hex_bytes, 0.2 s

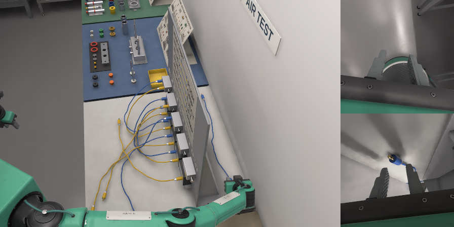R 288 1321 745, -6 67 74, -100 0 -8, 31. L -741 1192 955, 4 96 26, 99 0 -15, 40. Base. Camera 1355, 0 76 65, 100 0 0

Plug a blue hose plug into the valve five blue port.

866800865800800800B6E800800800800800800A38800800800
